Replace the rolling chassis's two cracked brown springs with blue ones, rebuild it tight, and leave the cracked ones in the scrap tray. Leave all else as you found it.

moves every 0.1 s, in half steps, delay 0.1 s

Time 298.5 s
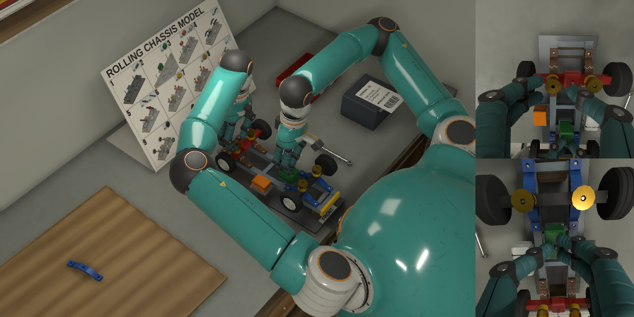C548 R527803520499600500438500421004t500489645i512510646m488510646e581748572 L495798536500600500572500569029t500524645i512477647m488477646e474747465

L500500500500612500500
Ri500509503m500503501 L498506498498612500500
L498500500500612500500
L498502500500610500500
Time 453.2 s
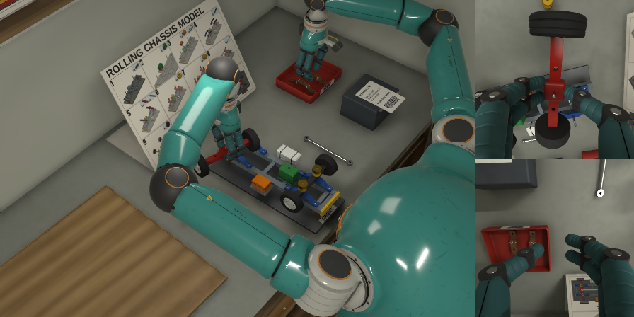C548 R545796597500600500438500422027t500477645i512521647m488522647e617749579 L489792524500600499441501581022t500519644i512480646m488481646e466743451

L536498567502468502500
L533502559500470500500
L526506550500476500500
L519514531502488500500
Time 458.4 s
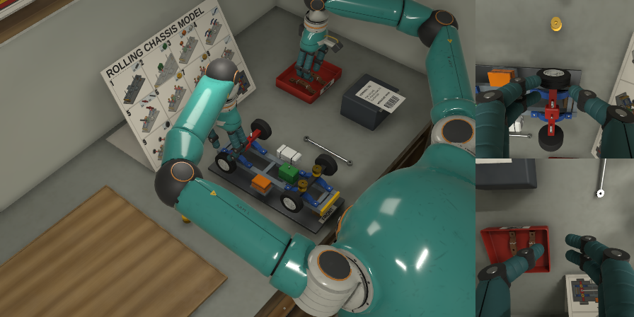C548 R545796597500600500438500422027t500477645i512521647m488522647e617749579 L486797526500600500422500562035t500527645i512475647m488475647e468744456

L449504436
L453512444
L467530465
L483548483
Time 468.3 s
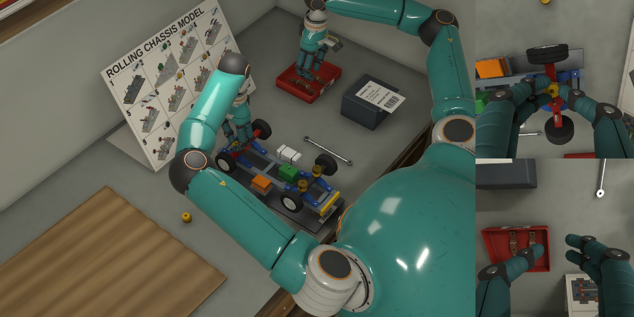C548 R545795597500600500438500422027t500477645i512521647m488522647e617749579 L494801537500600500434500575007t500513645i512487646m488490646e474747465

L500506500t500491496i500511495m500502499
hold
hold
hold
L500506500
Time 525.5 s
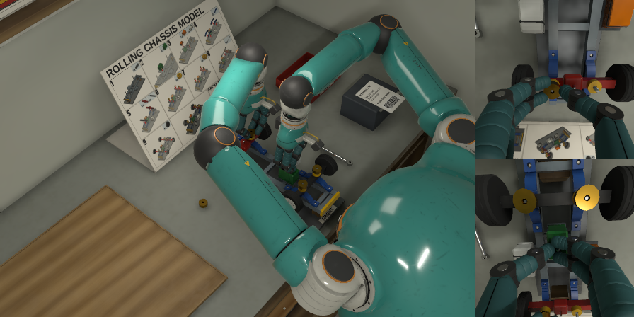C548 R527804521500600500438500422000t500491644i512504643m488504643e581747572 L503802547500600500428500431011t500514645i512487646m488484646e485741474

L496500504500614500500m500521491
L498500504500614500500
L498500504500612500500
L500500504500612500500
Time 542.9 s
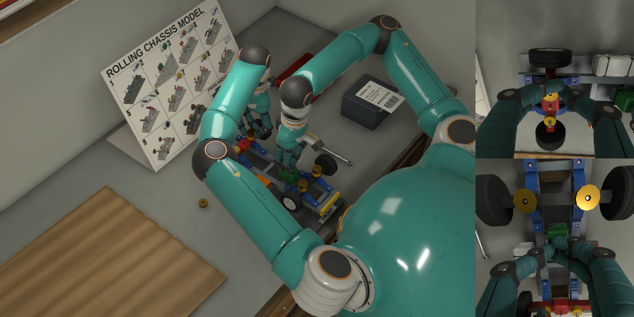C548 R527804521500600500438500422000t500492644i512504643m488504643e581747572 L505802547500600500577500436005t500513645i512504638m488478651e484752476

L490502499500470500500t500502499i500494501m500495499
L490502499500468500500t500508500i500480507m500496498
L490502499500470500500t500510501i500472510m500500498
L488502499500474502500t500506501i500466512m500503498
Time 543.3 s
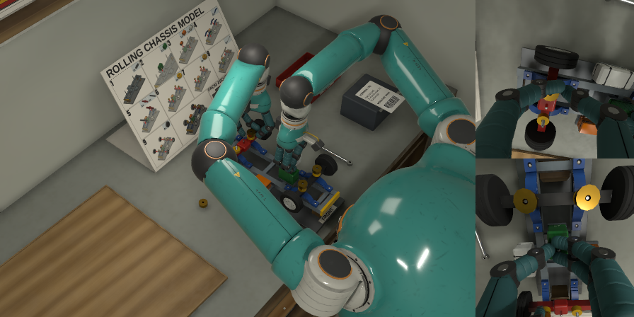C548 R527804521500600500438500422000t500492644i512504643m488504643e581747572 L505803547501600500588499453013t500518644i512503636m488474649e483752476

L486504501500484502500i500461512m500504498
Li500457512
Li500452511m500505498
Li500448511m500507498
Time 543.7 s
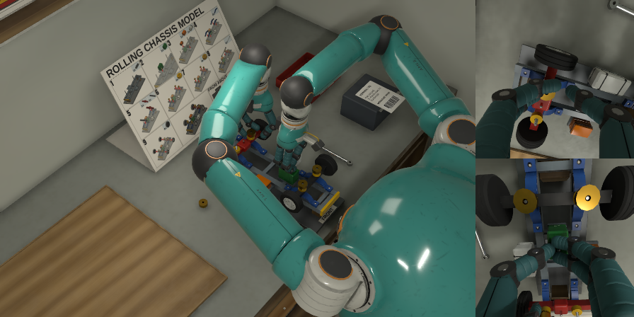C548 R527804521499600500438500422000t500492644i512504643m488504643e581747572 L506802547501600500592499460019t500523645i512499638m488474648e484752476

Lt500492500i500475509m500499498
Lt500472492i500498503m500499499
L480512498t500471490i500506499m500517499
Lt500477490i500511497m500514501
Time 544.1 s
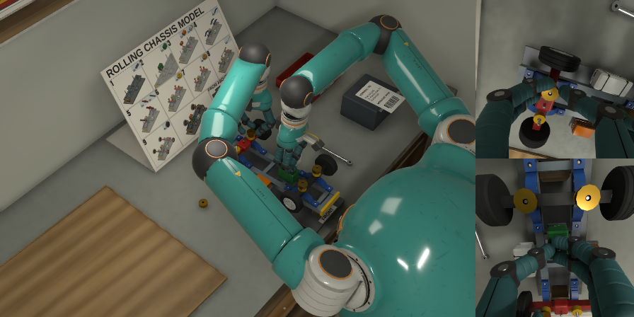C548 R527804521500600500438500422000t500492644i512504643m488504643e581747572 L505802548500600501592500461011t500511644i512492641m488473647e484752476

Lt500470482i500515494m500516500
Li500519491m500518498
Li500518490m500521496
Li500503497m500521495
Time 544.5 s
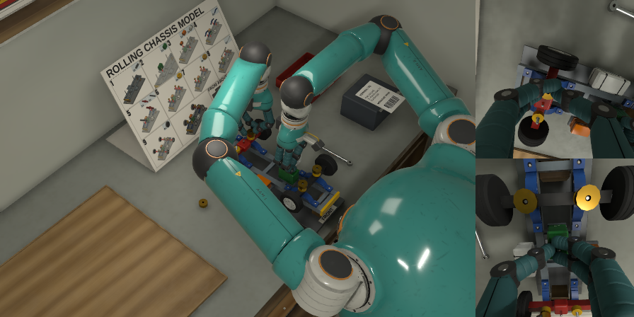C548 R527804521499600500438500422000t500492644i512504643m488504643e581747572 L506801548500600501592500461000t500503641i512500639m488477651e484751476

Li500499500
Li500498500
hold
hold
L484514499498508502500
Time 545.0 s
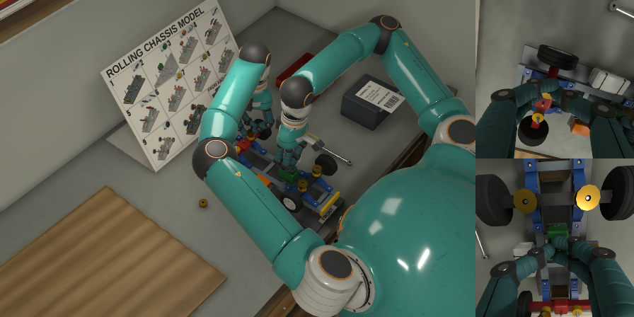C548 R527804521499600500438500422000t500492644i512504643m488504643e581747572 L506801548501600501592500461000t500503641i512497639m488477651e484751476

L486514499498520502500
L486514501500524502500
L486514501500526502500
L484514501498526502500
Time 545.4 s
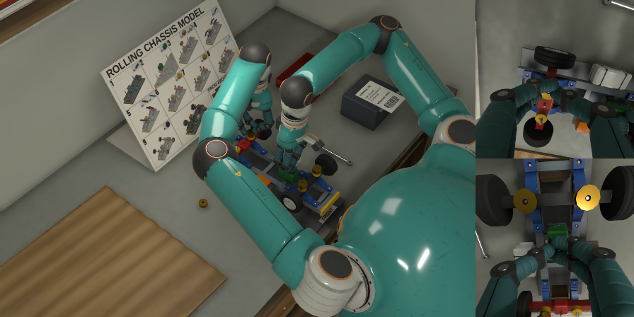C548 R527804521500600500438500422000t500492644i512504643m488504643e581747572 L506801548501600501587500451000t500502641i512497639m488477651e484751476

L484514501498526502500
L484514501500526502500
L484514501500524502500
L484514501500516502500i500501500
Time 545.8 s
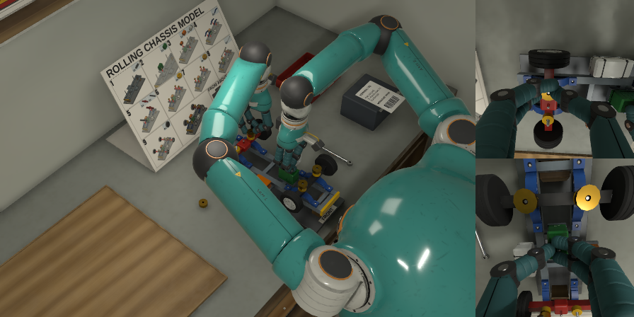C548 R527804521499600500438500422000t500492644i512504643m488504643e581747572 L506801547501600501576500435000t500502641i512497639m488477652e484752476

hold
hold
L482506501t500483489m500516496
L480500500t500494497i500501500m500506499
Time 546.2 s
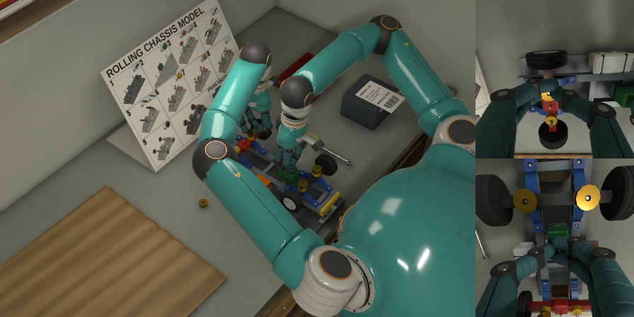C548 R527804521499600500438500422000t500492644i512504643m488504643e581747572 L506801547501600501571500430000t500502641i512496639m488476652e484752476

L480492500t500501500i500499500m500499500
L482488498498498502500t500502500i500498501m500497500
L488488499500490502500t500501499i500496501m500495500
L494492500500480500500t500506500i500491502m500493498
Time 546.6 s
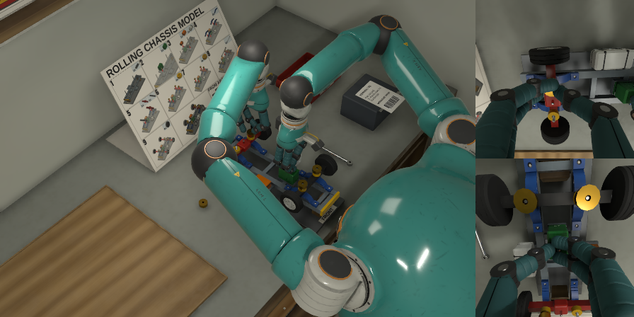C548 R527804521500600500438500422000t500492644i512504643m488504643e581747572 L504800547500600500572500430003t500506643i512496640m488476652e483751476

L498498500500472500500t500512502i500486504m500497497
L500500500500466500500t500513503i500488505m500502497
L500504500500464500500t500510502m500505497
L498506500500466500500t500506502i500496503m500505498
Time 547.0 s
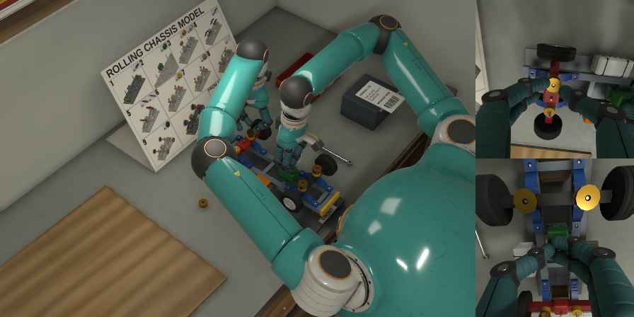C548 R527804521500600500438500422000t500492644i512504643m488504643e581747572 L504798547500600500584500446020t500516644i512484643m488472649e484750476

L498504500500478500500i500497502m500504499
Lt500502501m500503499
hold
L498502502
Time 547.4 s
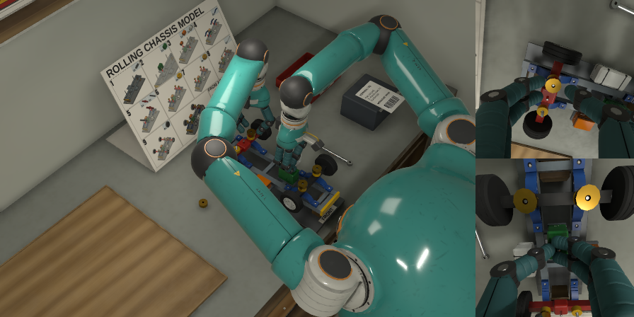C548 R527804521500600500438500422000t500492644i512504643m488504643e581747572 L504799547500600500592500461026t500522646i512480647m488478647e484750476

hold
hold
L498508500
L498514498
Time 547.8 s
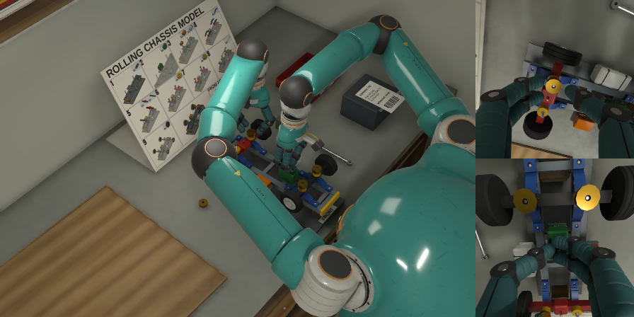C548 R527804521500600500438500422000t500492644i512504643m488504643e581747572 L504799547500600500592500460026t500522646i512479647m488479647e484750476

L498520498
L498520498
L498514500
hold
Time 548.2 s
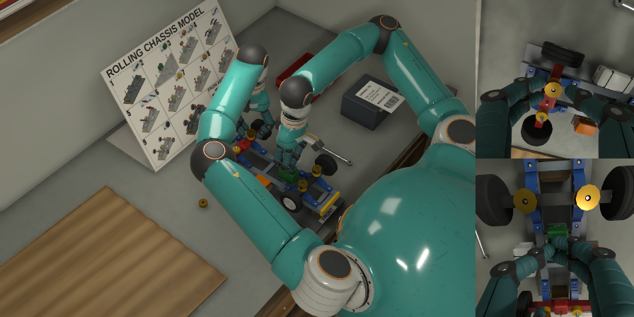C548 R527804521500600500438500422000t500492644i512504643m488504643e581747572 L504802547500600500592500460026t500522646i512479647m488479647e483752476

hold
hold
Lt500479495i500518496m500513500
Lt500471489
Lt500472489
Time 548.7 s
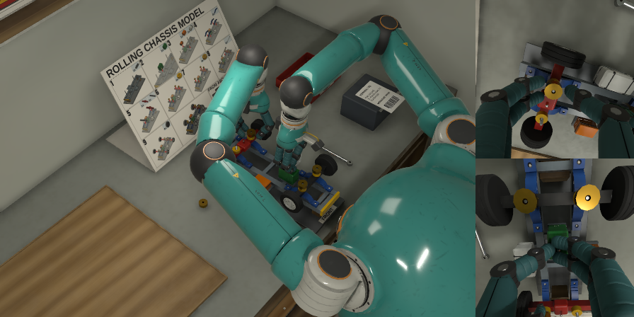C548 R527804521500600500438500422000t500492644i512504643m488504643e581747572 L504803547500600500592500460020t500518645i512482646m488481647e483752476

Lt500468482i500521493m500512498
L494502500t500467479m500519496
Lt500467478m500520495
Lt500468478
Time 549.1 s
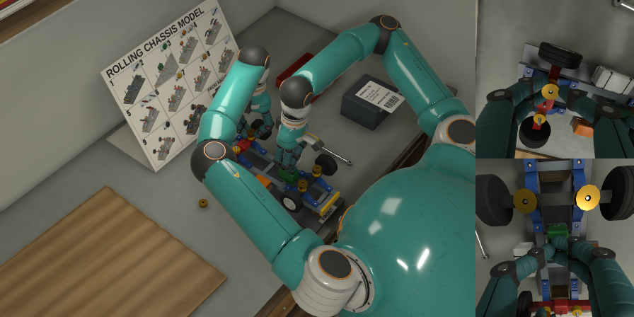C548 R527804521500600500438500422000t500492644i512504643m488504643e581747572 L505803547500600500592500460011t500512645i512484648m488483649e483752476

hold
hold
L492504503500508498500
L492504503500516498500
L494504504500520498500
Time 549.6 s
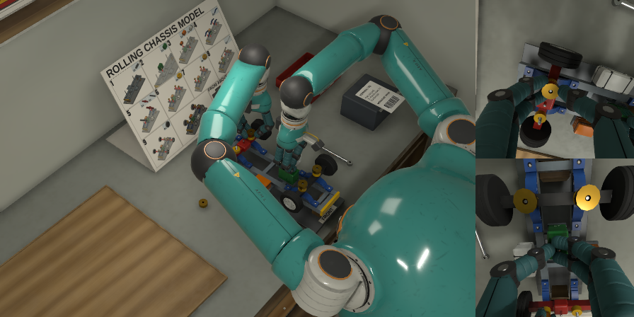C548 R527804521500600500438500422000t500492644i512504643m488504643e581747572 L505803547499600500591501458011t500512645i512483648m488484650e483752476

L494504504500522498500
L495502506500522498500
L497502506502522498500
L497502506502520498500
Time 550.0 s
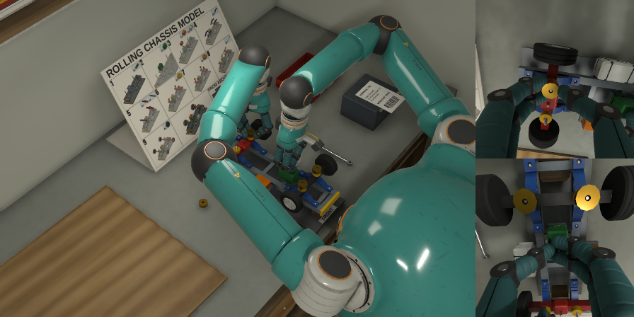C548 R527804521500600501438500422000t500492644i512504643m488504643e581747572 L505803547499600499583501444011t500512644i512483648m488485650e483752476

L497502506502520498500
L497502506500514498500
hold
hold
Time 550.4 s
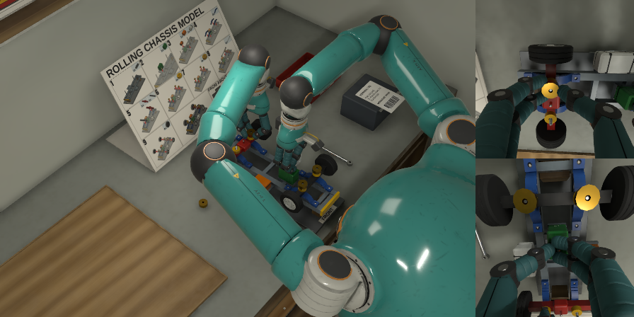C548 R527804521500600501438500422000t500492644i512504643m488504643e581747572 L504803546499600500576501435010t500511644i512482649m488485650e483752476

hold
Lt500484491i500511496m500508497
L495500506t500501500i500501500m500501500
L495496506t500502500i500499500m500498500
L496492504502500498500t500502500i500497500m500497500
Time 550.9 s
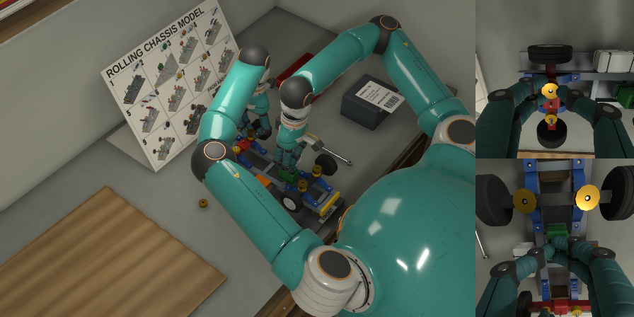C548 R527804521500600500438500422000t500492644i512504643m488504643e581747572 L504802547499600500575500434009t500512644i512483649m488487650e483752476

L498486502t500501499i500496499m500495499
L498482500t500507500i500493499m500490498
L498488500t500513501i500494499m500488497
Lt500510502i500496499m500492498
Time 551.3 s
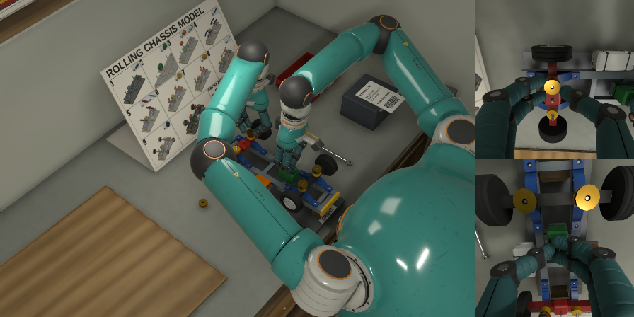C548 R527804521500600500438500422000t500492644i512504643m488504643e581747572 L504799547500600500575501434021t500517644i512478648m488480648e483751476

Lt500504501i500499499m500498499
Lm500502499
L498500498i500501500
L496494498500490500500m500502500
L496486498500478500500
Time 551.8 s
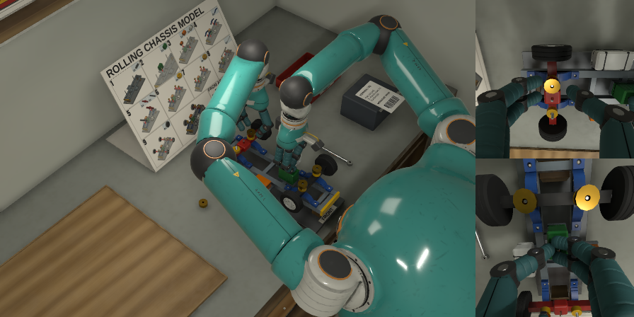C548 R527804521500600500438500422000t500492644i512504643m488504643e581747572 L504799547500600500576500435030t500524645i512477647m488476646e483751476

L494480495500462500500
L489480491500446500500
L485484487500432500500e491480487
L483490483500422500500
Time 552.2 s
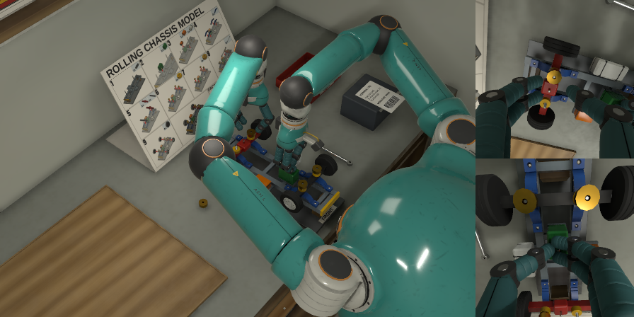C548 R527804521500600500438500422000t500492644i512504643m488504643e581747572 L503795545500600500593501463029t500523645i512477647m488477647e483748474

L480494482500416500500
L480500480500414498500
L480500480500414498500
L480500480500414500500
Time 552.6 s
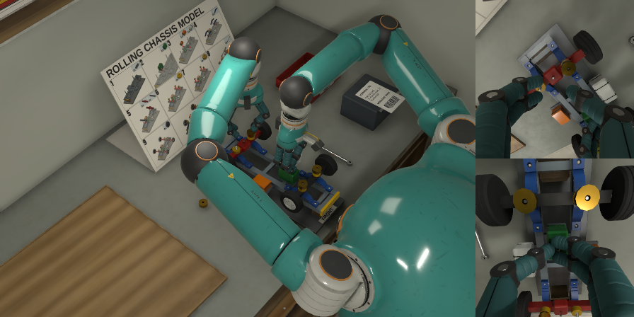C548 R527804521500600500438500422000t500491644i512504643m488504643e581747572 L499794541500600500597500524029t500523645i512477647m488477647e479746470

L480498480500414500500
L480498480500416500500
L478498478500414500500
L480498478500416500500
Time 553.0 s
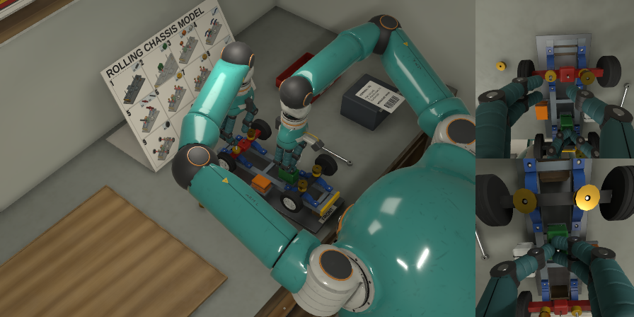C548 R527804521500600500438500422000t500492644i512504643m488504643e581747572 L495793536499600500564500577029t500523645i512477647m488477647e475744466

L482500477500416500500e486484477
L480500480500414498500
L478502478500414498500
L476500478500414500500
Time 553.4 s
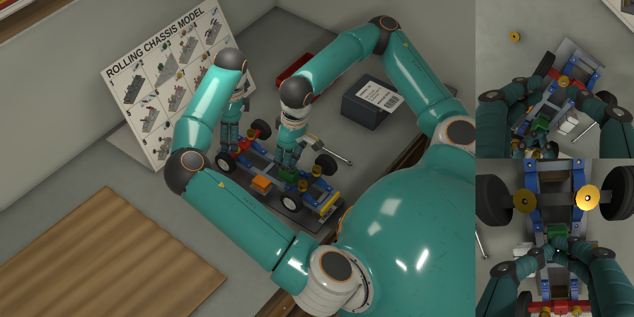C548 R527804521500600500438500422000t500492644i512504643m488504643e581748572 L491793532500600500505500600029t500523645i512477647m488477647e472742460

L474506476498414500500
L476506476500416500500
L476506474500416500500
L476506474500416498500
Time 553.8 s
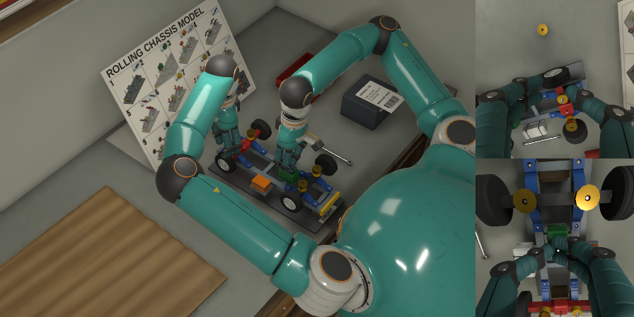C548 R527804521500600500438500422000t500492644i512504643m488504643e581747572 L486794526499600500445499583029t500523645i512477647m488477647e469740454

L476506476500414498500e490486473
L478506476500416500500
L480504476500414500500
L478510474498414498500
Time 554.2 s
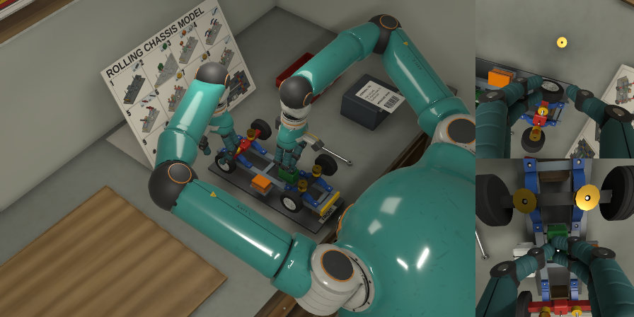C548 R527804521500600500438500422000t500492644i512504643m488504643e581747572 L482795521500600500406500534029t500523645i512477647m488477647e466737448

L478510476498414500500
L478516476500416500500
L478526478500414500500
L478534478500414500500e492498479
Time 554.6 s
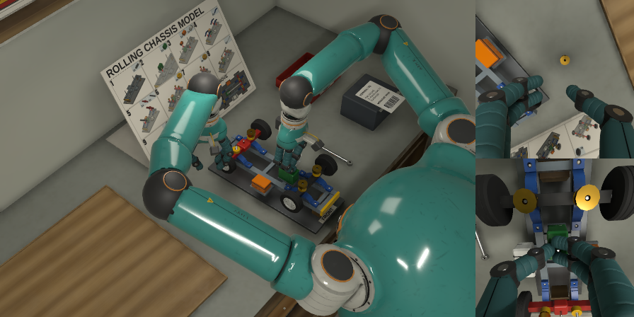C548 R527804521500600500438500422000t500492644i512504643m488504643e581747572 L477798515500600500404500471029t500523645i512477647m488477647e464736442

L482542481500416500500e495500482
L485544483500420500500
L487552485500438500500
Ri500501501m500501501 L489548493502462500500
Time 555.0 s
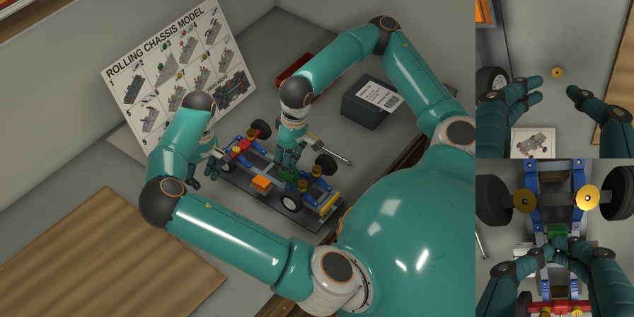C548 R527804521500600500438500422000t500492644i512504643m488504643e581748572 L474807511500600500438500421029t500523645i512477647m488477647e462737439

Rt500505498 L496554494500480498500
L496550498500490500500
L498540500500494500500
L500526500
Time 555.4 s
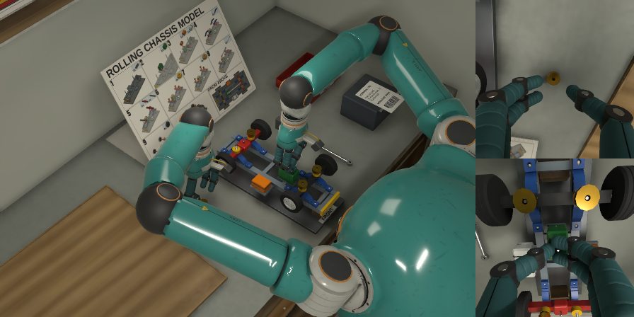C548 R527804521500600500438500422000t500491644i512504643m488504643e581748572 L473818510500600500450500413029t500523645i512477647m488477647e461741438

L498514500
hold
hold
hold
L498506498
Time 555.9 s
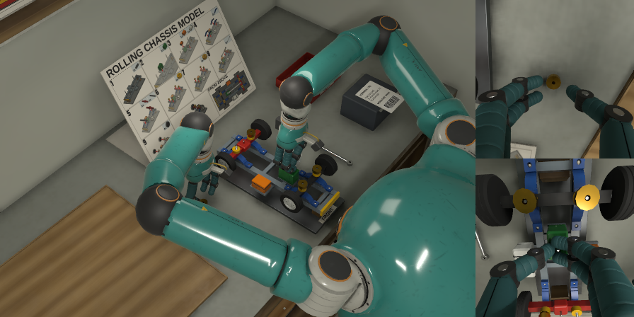C548 R527804521500600500438500422000t500491644i512504643m488504643e581748572 L473820510500600500451500413029t500523645i512477647m488477647e461743439

L498512498
L496518500
L498518500
L498518500
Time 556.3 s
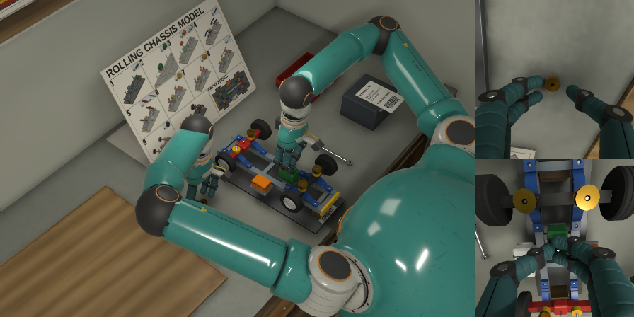C548 R527804521500600500438500422000t500491644i512504643m488504643e581748572 L473823510500600500451500413029t500523645i512477647m488477647e460744439

L498516500
L498514500
L498510500
L498508500
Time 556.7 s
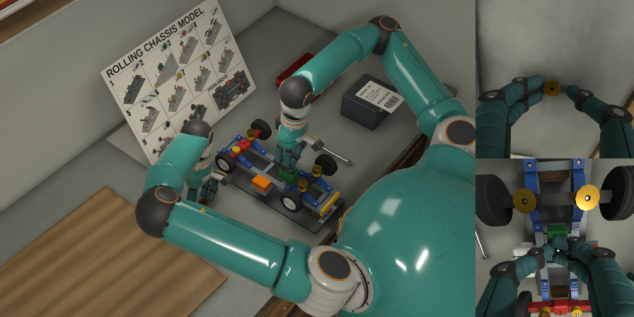C548 R527804521500600500438500422000t500491644i512504643m488504643e581748572 L473826510500600500451500413029t500523645i512477647m488477647e460745439

hold
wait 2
Lt500496501i500506500m500506500
hold
Lt500495500i500506500m500506500
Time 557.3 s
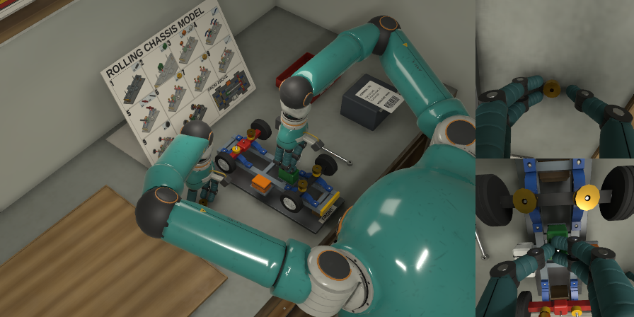C548 R527804521500600500438500422000t500491644i512504643m488504643e581748572 L473826510500600500451500413028t500523645i512478647m488478647e460746439

Lt500494500i500506500m500506500
Lt500494500i500506500m500506500
Lt500497500i500506500m500506500
Lt500496498i500504498m500503498
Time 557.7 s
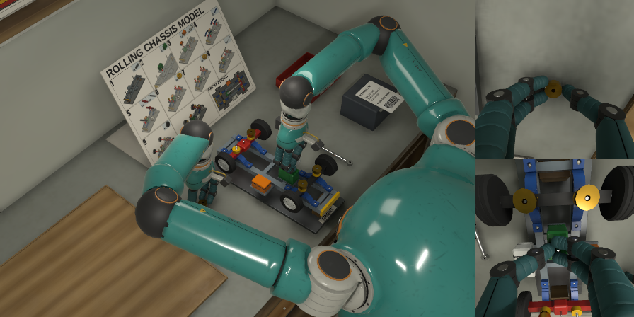C548 R527804521500600500438500422000t500491644i512504643m488504643e581748572 L473826510500600500451500413016t500517646i512484647m488484647e460746439

Lt500490495i500507496m500507496
Lt500484493i500511495m500510495
Lt500484493i500512495m500511496
hold
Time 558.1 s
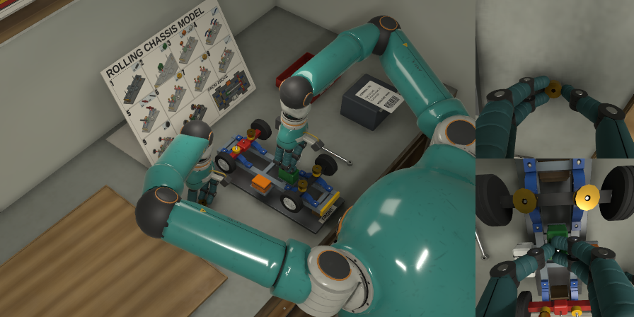C548 R527804521500600500438500422000t500491644i512504643m488504643e581748572 L473826510500600500451500413013t500516645i512485647m488486646e460746439

hold
L500498500t500486494
L500494500
L498486500
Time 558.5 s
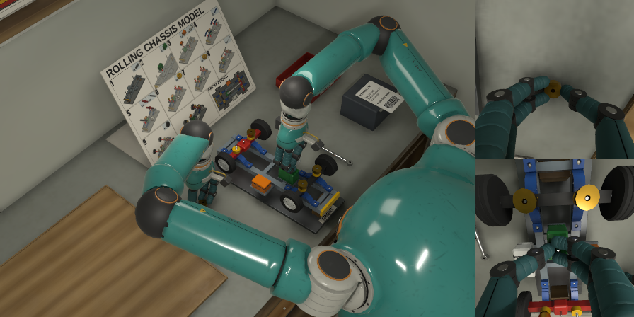C548 R527804521500600500438500422000t500491644i512504643m488504643e581748572 L473826510500600500451500413012t500515645i512485647m488486646e460746439

L498476500
L500460502
L500444504
L502430506e512462497
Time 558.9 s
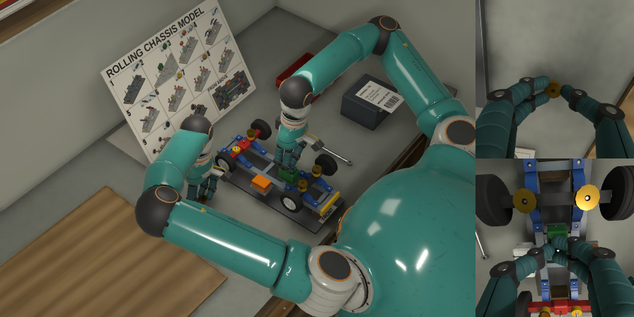C548 R527804521500600500438500422000t500491644i512504643m488504643e581748572 L473820510500600500451500413012t500515645i512485647m488486646e460743439

L505420508
L505418510
L507426509
L514442519
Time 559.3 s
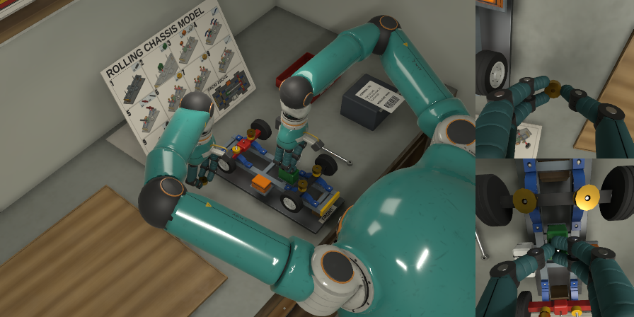C548 R527804521500600500438500422000t500491644i512504643m488504643e581747572 L474804511500600500451500413012t500515645i512485647m488486646e463735438

L523460530
L531478540
L536490547
L540496551
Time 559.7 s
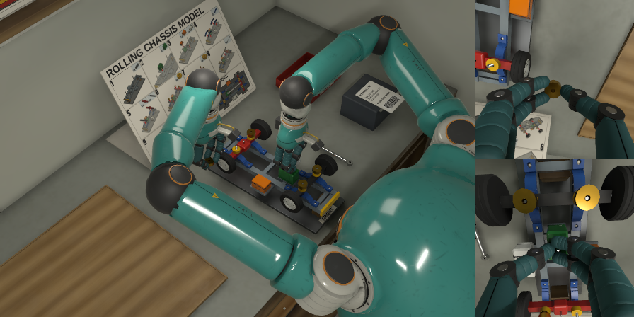C548 R527804521500600500438500422000t500491644i512504643m488504643e581747572 L479794517500600500451500413012t500515645i512485647m488486646e467732444

L543500553
L540504551
L538506547
L531508540
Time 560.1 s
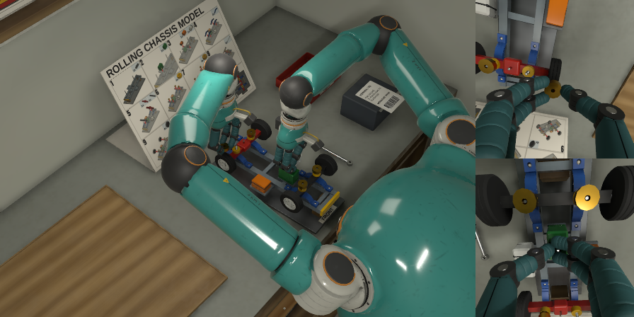C548 R527804521500600500438500422000t500491644i512504643m488504643e581747572 L488794528500600500451500413012t500515645i512485647m488486646e473732455

L524510528
L513514517
L505516508
L500514502
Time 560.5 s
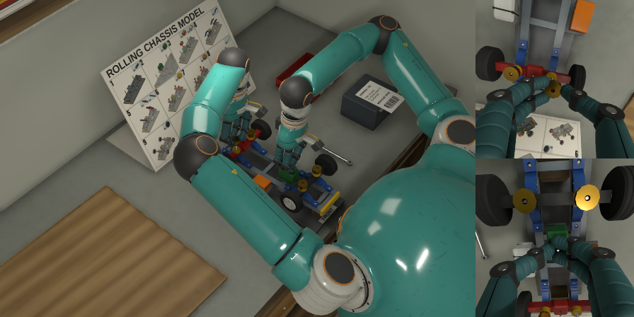C548 R527804521500600500438500422000t500491644i512504643m488504643e581747572 L494796535500600500451500413012t500515645i512485647m488486646e477734462

L500510500
hold
hold
L498502500
